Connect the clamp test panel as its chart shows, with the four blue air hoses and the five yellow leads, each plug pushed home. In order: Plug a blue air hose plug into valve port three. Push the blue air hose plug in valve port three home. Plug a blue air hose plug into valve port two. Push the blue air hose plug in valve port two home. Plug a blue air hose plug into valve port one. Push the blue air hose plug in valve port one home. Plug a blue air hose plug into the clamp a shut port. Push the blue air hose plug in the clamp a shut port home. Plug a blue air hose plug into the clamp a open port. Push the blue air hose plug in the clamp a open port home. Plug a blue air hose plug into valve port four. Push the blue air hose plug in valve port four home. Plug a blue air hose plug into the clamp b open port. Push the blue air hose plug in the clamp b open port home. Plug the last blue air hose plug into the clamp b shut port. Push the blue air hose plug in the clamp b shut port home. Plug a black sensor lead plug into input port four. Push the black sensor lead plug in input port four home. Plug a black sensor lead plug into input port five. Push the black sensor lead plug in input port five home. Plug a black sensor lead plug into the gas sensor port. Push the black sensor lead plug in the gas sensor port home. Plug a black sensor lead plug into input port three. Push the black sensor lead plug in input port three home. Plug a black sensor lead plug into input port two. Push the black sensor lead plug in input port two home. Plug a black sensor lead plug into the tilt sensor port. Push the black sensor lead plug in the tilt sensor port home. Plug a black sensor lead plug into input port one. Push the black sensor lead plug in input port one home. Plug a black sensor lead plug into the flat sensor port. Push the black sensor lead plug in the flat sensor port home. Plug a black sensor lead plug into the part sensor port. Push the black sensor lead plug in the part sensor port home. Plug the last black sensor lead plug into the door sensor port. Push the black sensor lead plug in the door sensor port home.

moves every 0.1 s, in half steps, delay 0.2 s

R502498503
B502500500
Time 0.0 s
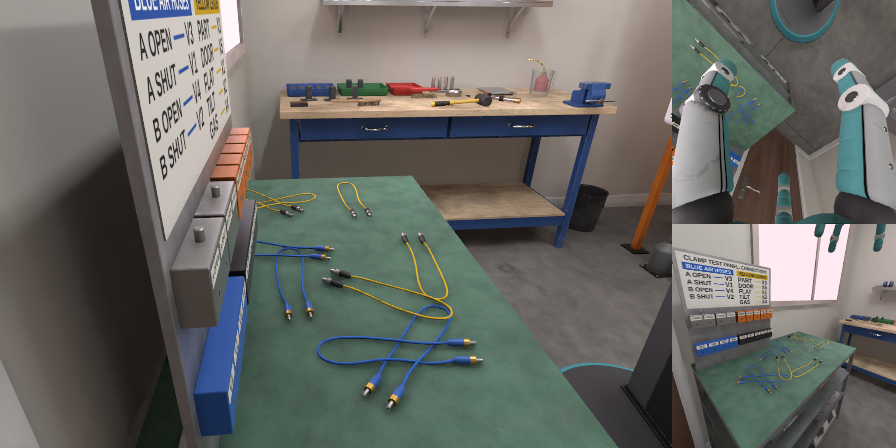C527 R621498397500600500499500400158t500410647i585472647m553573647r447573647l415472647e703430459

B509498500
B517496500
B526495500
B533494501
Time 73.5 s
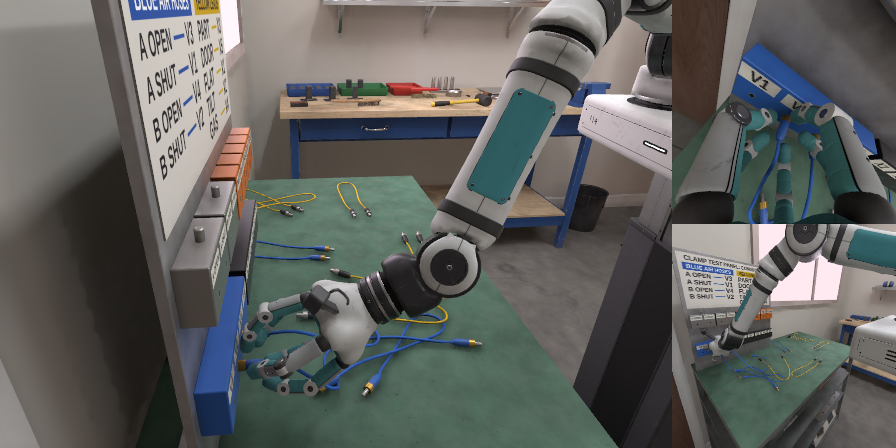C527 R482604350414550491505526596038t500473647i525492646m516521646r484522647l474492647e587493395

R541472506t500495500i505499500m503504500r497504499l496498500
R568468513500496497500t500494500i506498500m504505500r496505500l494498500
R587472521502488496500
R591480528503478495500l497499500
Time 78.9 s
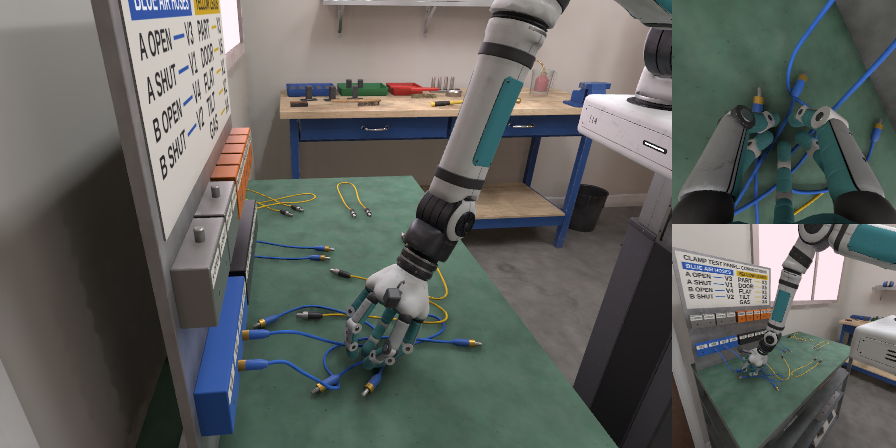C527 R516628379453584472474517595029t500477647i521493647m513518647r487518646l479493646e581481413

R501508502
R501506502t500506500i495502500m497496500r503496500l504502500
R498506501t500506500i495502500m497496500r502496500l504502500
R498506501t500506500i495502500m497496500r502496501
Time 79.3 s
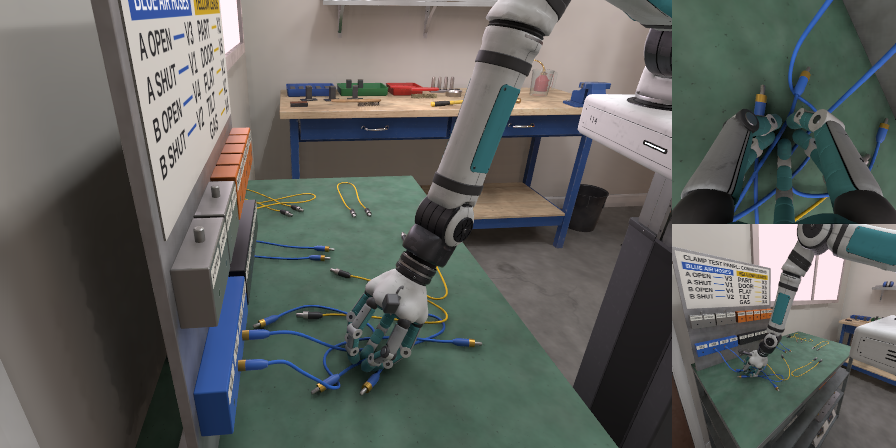C527 R516631380453584472474517595020t500483647i517494647m511515647r490515646l482493646e580484413

R498506501t500506500i495501500m497496500r502496501l503502501
Rt500506500i494502500m496495500r502496501l503503501
Rt500506499i494502499m496495499r502495500
Rt500507499i493502499m496495499r502495500l504503500
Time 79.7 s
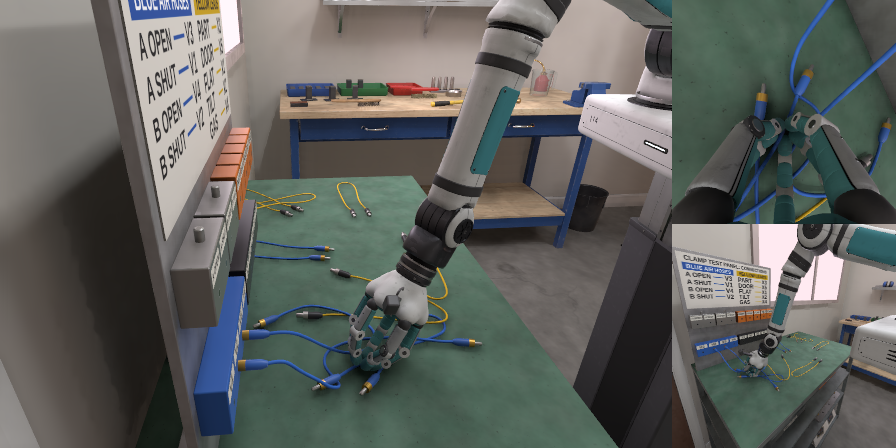C527 R516632380453584472474517595009t500489647i513496647m508511647r494511647l487494646e580484413

Rt500508498i491502500m495493501r503494501l504503500
R500496500t500509499i490502500m495493501r500497500l505504500
R502488503i489503498m493492498r499499498l500502499
R511478507t500505497m493491496
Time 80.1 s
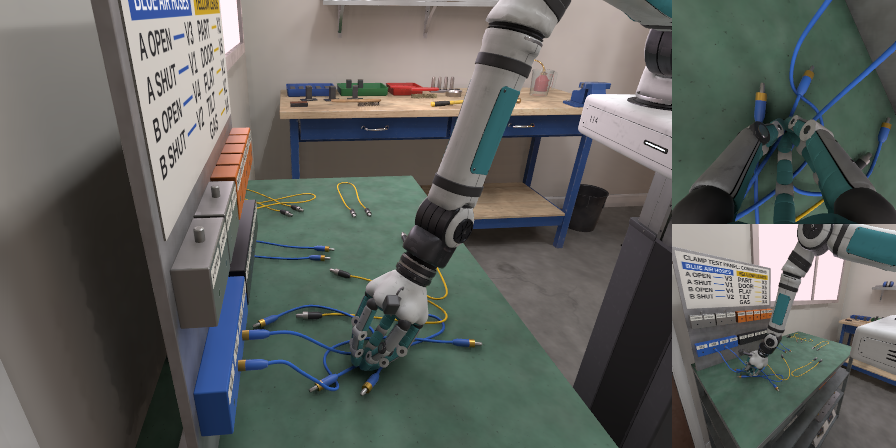C527 R516631380453584473474517595004t500491649i511497650m507509651r495508649l489494648e580484413

R519468511t500513493i486504493m490486492r508486494l512505493
R527466512t500523486i471509481m481473480r518473483l526509483
R527470509t500532478i458513466m474463465r525464470l537513471
R519482505t500535474i456513461m473461461r525465464l537514467
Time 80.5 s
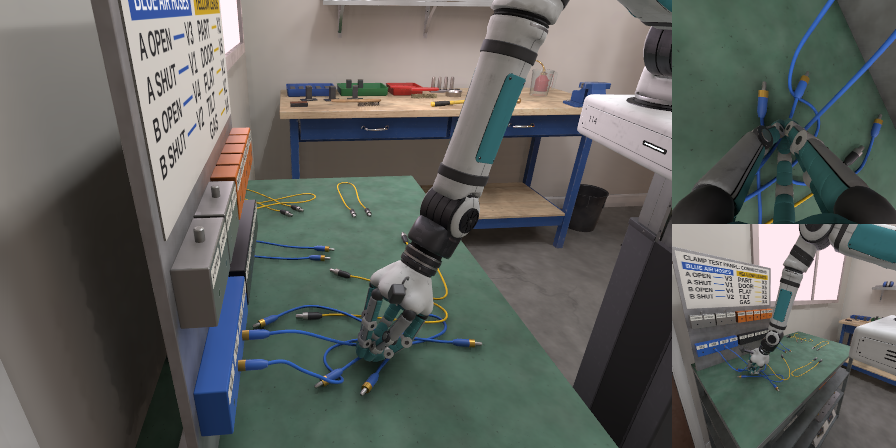C527 R519627381453584472474517595002t500493650i509499651m505508651r494509649l489495647e582480413

R508492504l535513468
hold
R501496502t500534475
hold
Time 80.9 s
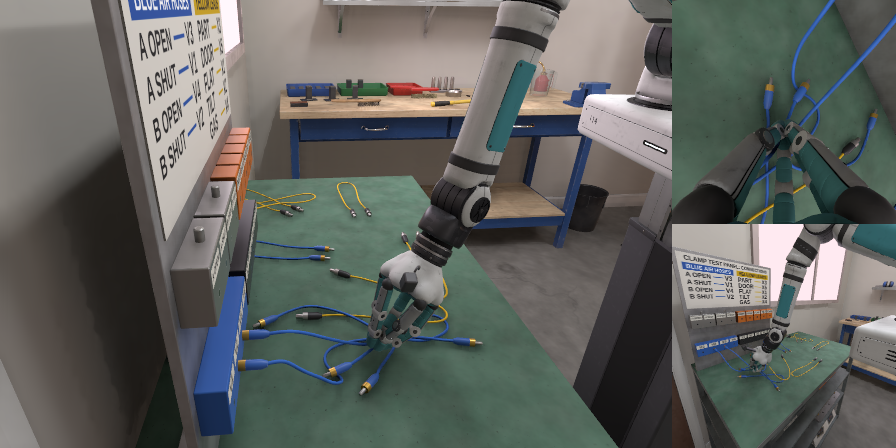C527 R522624382453584472474517595000t500493650i508499651m504508651r495506649l492497646e584476414

hold
hold
hold
hold
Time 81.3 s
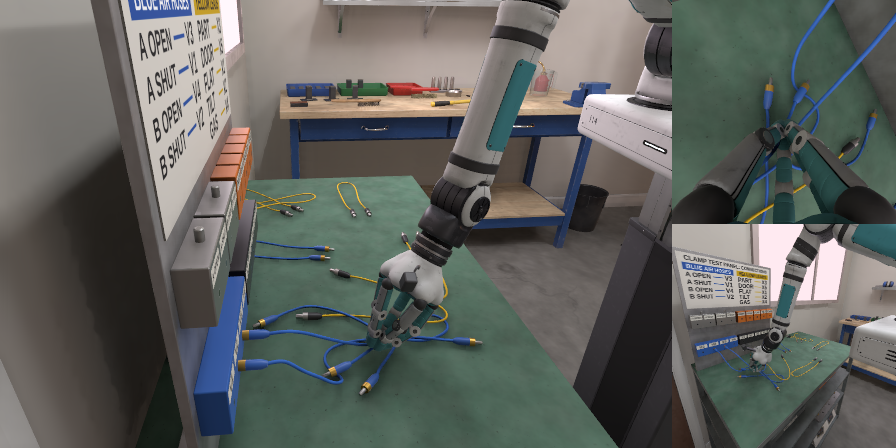C527 R522624382453584472474517595000t500493650i508499651m504507651r495507649l492497646e584475414

hold
hold
R512482506497498505500
R520466510493496511500
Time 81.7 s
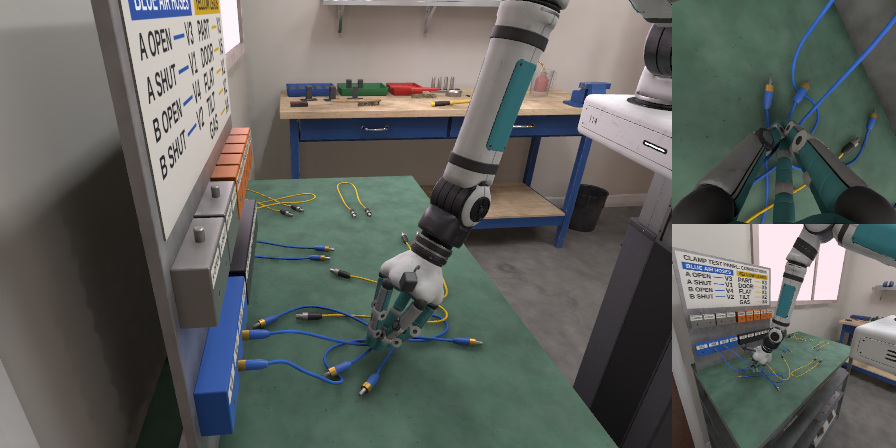C527 R522624382453584472474517595000t500493650i508499651m504507651r495507649l492497646e584475414

R527456509491496512500
R529458508491494515500
R527466505490490516500
R525474503491486515500
